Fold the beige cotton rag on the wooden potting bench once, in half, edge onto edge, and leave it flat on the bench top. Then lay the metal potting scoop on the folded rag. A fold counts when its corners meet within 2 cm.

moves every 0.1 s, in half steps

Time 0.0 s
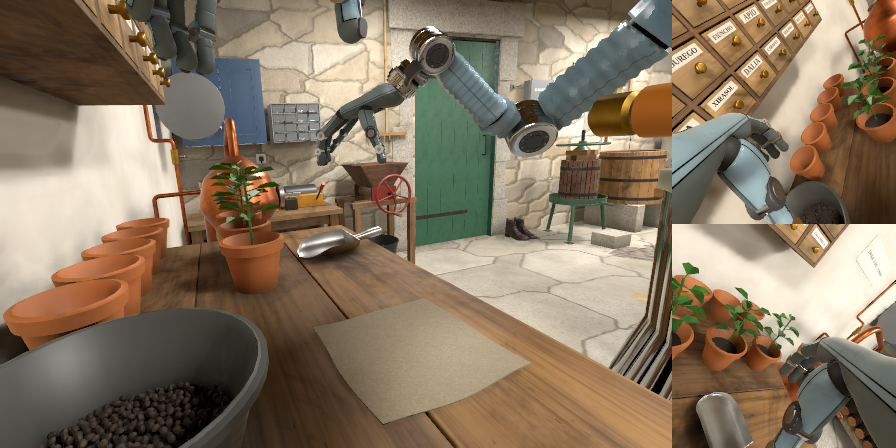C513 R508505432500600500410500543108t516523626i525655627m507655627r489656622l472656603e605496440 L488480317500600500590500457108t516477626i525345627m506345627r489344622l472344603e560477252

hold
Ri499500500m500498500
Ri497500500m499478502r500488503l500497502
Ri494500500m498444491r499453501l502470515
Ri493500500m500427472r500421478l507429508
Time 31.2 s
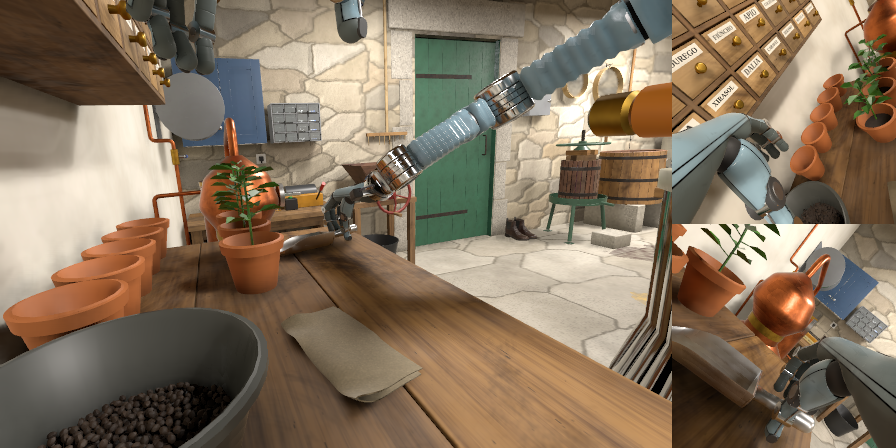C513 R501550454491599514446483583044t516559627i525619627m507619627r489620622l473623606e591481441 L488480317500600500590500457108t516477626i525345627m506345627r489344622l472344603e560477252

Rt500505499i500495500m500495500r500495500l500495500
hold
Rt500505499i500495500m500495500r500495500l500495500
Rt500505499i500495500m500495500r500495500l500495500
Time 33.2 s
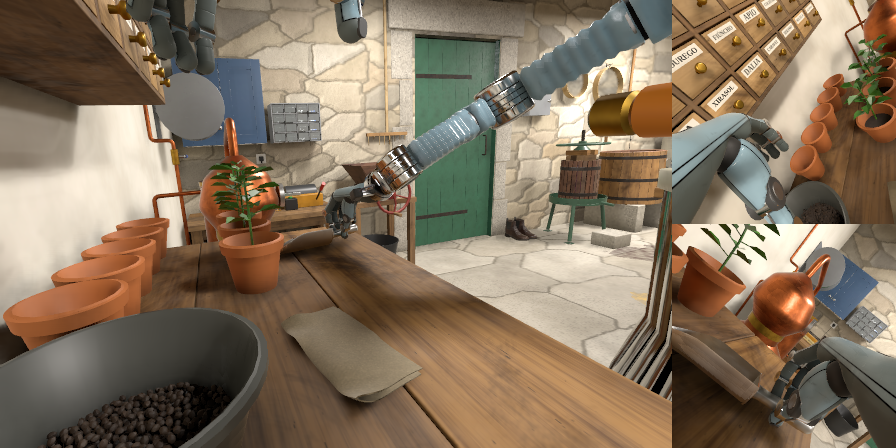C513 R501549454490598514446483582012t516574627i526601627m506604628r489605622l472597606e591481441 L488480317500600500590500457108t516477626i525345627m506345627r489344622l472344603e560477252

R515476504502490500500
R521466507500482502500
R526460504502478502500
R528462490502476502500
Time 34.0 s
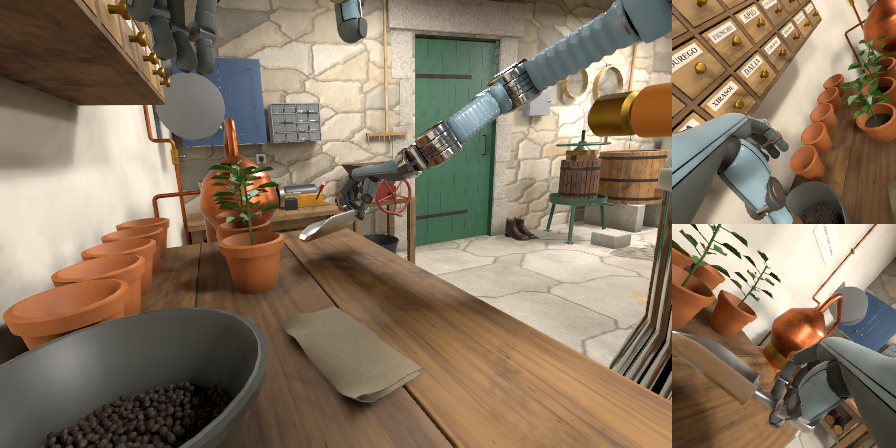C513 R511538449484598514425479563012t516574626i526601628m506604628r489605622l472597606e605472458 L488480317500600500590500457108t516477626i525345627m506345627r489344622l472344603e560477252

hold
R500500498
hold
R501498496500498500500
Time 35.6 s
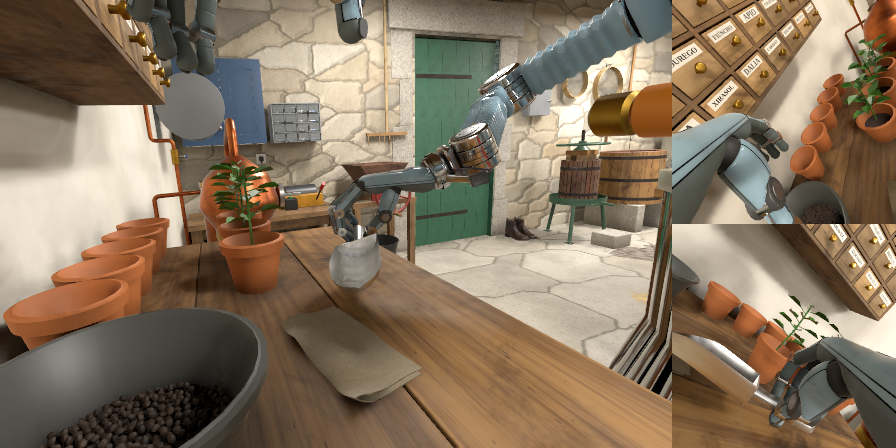C513 R508538395474597500404474504012t516574626i526601628m506604628r489605622l472597606e598475451 L488480317500600500590500457108t516477626i525345627m506345627r489344622l472344603e560477252

R477500415499464504500e470498473
R470500420499466504500e468498471
R463502427499466504500e467498466
R456502430497466504500e466498462
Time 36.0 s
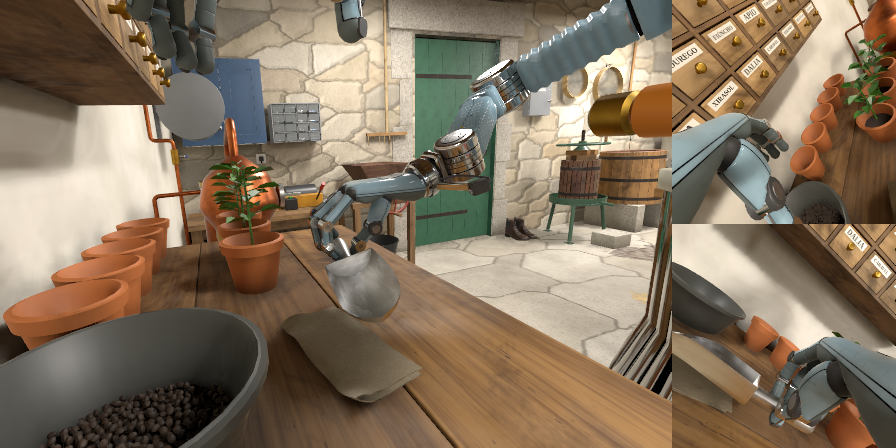C513 R500539374472596492408471475012t516574626i526601628m506604628r489605622l472597606e590475444 L488480317500600500590500457108t516477626i525345627m506345627r489344622l472344603e560477252

R452502434497466504500
R453506438499468504500
R463512452500476502500
R475520468500482502500
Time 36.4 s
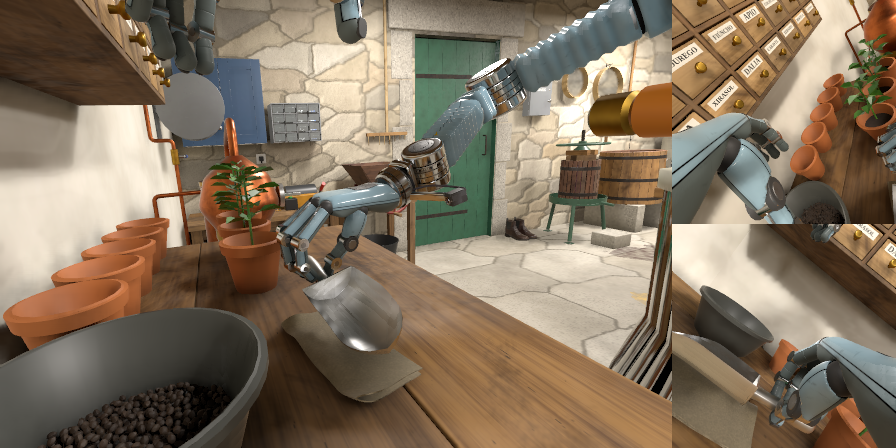C513 R491541361473595486416470455012t516574626i526601628m506604628r489605622l472597606e583476434 L488480317500600500590500457108t516477626i525345627m506345627r489344622l472344603e560477252

R485528481
R491532491
R495530495498500500500
R496522497
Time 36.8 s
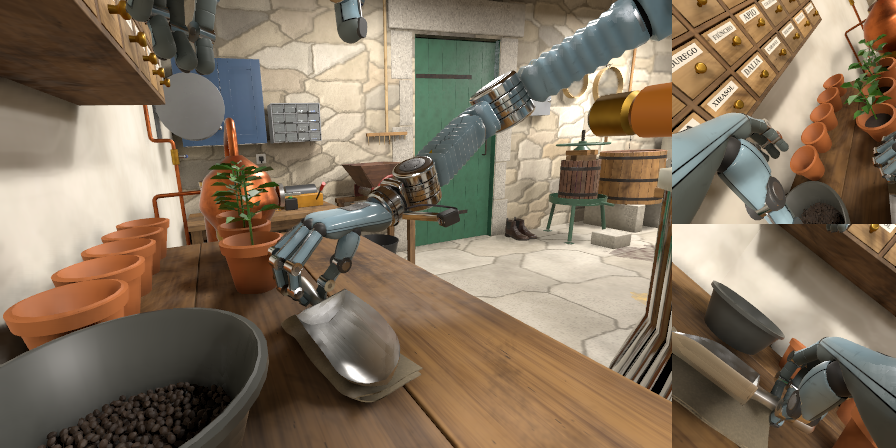C513 R489548359474595485417470453012t516574626i526601628m506604628r489605622l472597606e584483428 L488480317500600500590500457108t516477626i525345627m506345627r489344622l472344603e560477252

R500512500
hold
hold
hold
R502502502t502512496i498491498m500494498r500499500
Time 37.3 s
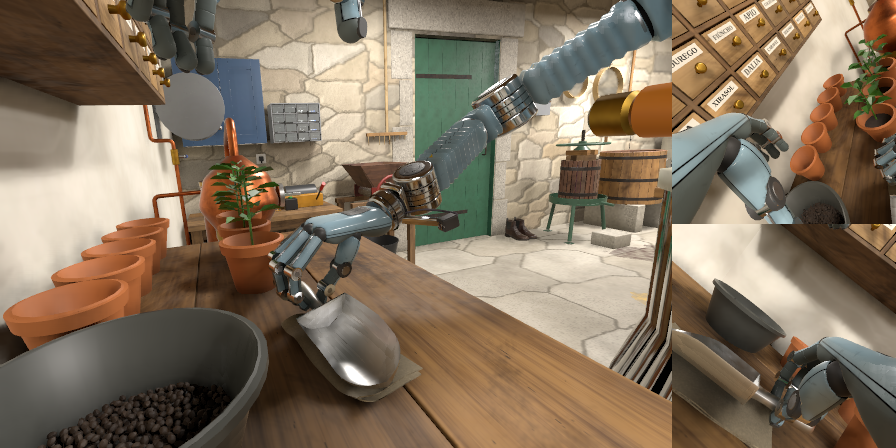C513 R489549359473595485417469453012t516574626i526601628m506604628r489605622l472597606e584485427 L488480317500600500590500457108t516477626i525345627m506345627r489344622l472344603e560477252

R502504502t501500500i500499500m500499500r500499500
R500504500t500497500i500502500m500502500r500502500l500502500
Rt499495500i500504500m500504500r500505500l500505500
Rt499495501i501512499m500510499r500508501l500513501
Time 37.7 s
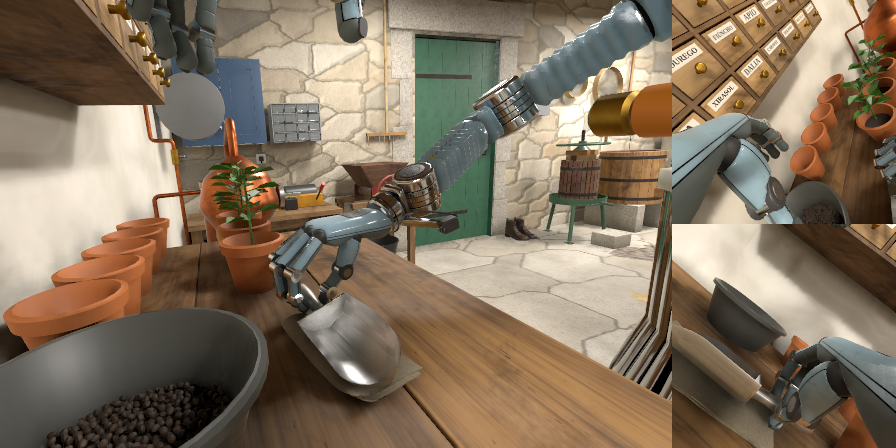C513 R489550359474595484417469453017t516571627i526604628m506606628r489607622l472599606e585486426 L488480317500600500590500457108t516477626i525345627m506345627r489344622l472344603e560477252

Rt500489499i499515499m500512499r500511500l499518500
Rt500492500i499510499m500508499r500507500l501514500
Rt500497500i499503500m500502500l501509499
R502486500t500499501
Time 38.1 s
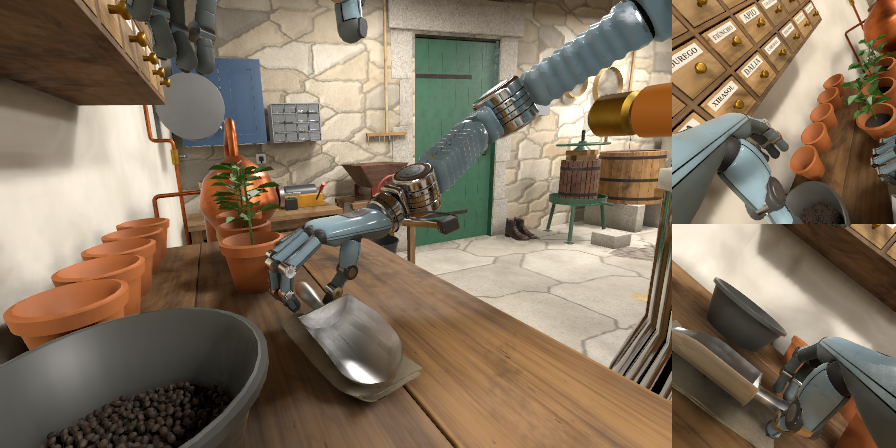C513 R489550359473595485417469453039t516561628i525617627m506616627r489616622l472617606e585486426 L488480317500600500590500457108t516477626i525345627m506345627r489344622l472344603e561477252

R502472500t500503499
R500458502t501502497
R502448502t500501499
R509446507
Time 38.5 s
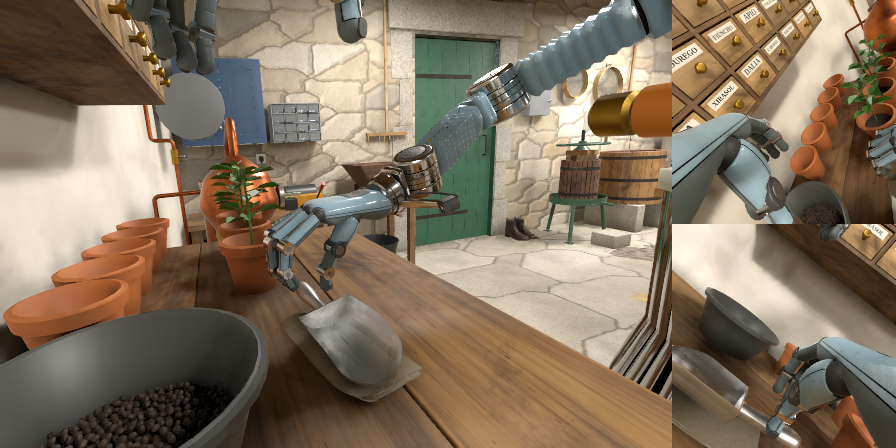C513 R489541359473595485417469453036t516563627i525616627m506615627r489616622l473618606e582478431 L488480317500600500590500457108t516477626i525345627m506345627r489344622l472344603e561477252

R520446515e494442540
R538450530
R552452543
R559454550
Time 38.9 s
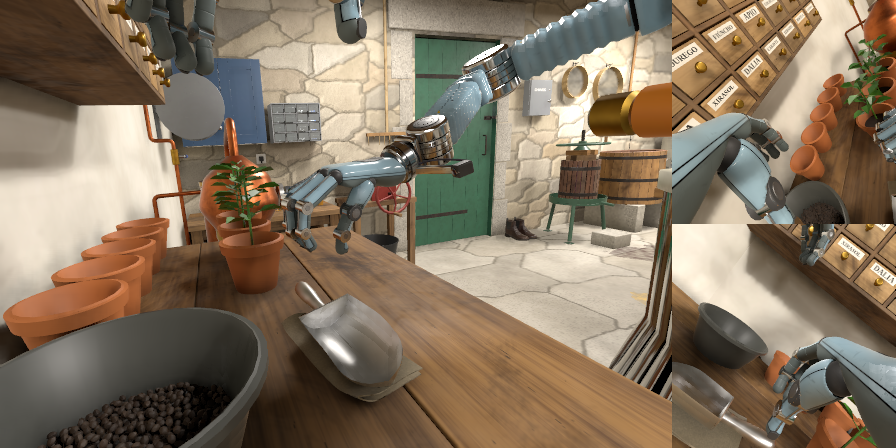C513 R497530365473595485417469453037t516562627i525616627m506615627r489616622l473618606e584466442 L488480317500600500590500457108t516477626i525345627m506345627r489344622l472344603e560477252

R563456551
R556462545
R545468537e536462542
R532476527e526470528
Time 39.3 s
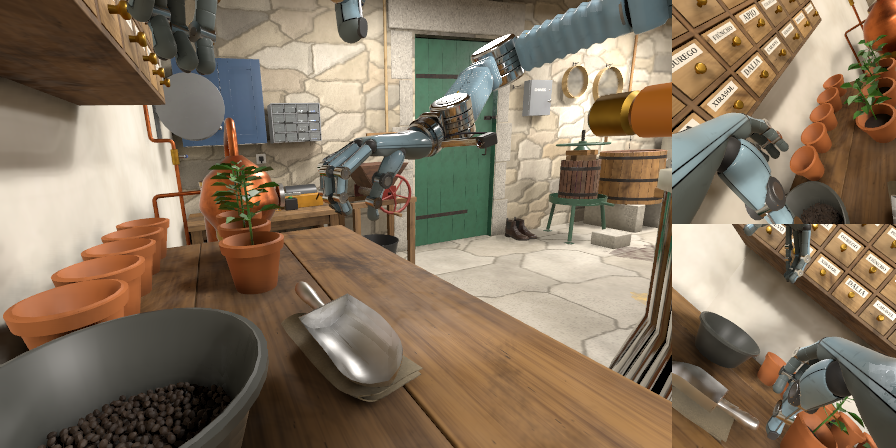C513 R509521375473595485417469453037t516562627i525616627m506615627r489616622l473618606e594458455 L488480317500600500590500457108t516477626i525345627m506345627r489344622l472344603e560477252

R522486518e519484519
R511494508e509492509
R504498503500500500500e502496502
hold
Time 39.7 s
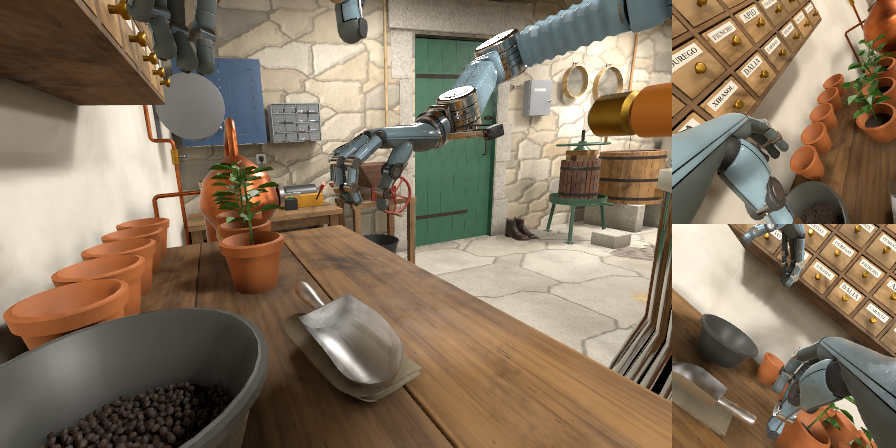C513 R512519378473595485417469453037t516562627i525616627m506615627r489616622l473618606e596456457 L488480317500600500590500457108t516477626i525345627m506345627r489344622l472344603e560477252

R500500500
hold
hold
hold
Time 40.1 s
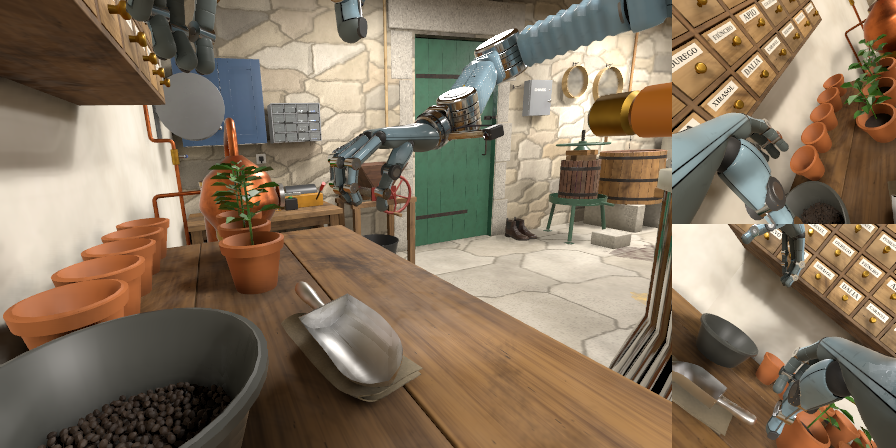C513 R512519378473595485417469453037t516562627i525616627m506615627r489616622l473618606e596456457 L488480317500600500590500457108t516477626i525345627m506345627r489344622l472344603e560477252

hold
hold
hold
hold
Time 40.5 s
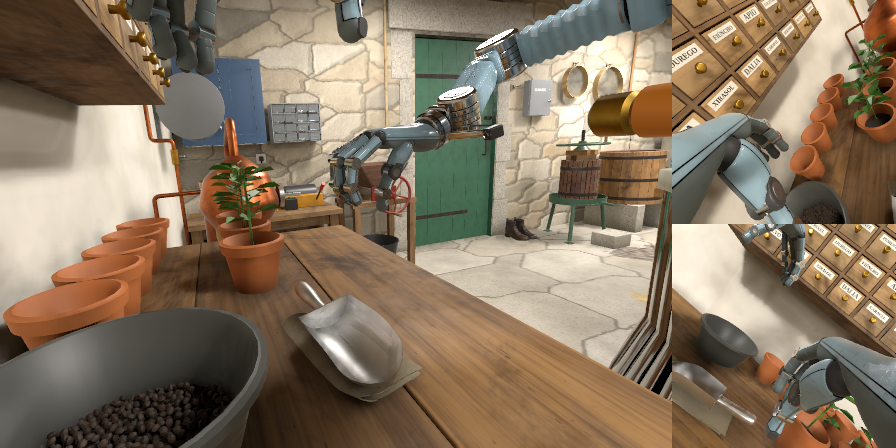C513 R512519378473595485417469453037t516562627i525616627m506615627r489616622l473618606e596456457 L488480317500600500590500457108t516477626i525345627m506345627r489344622l472344603e560477252

done
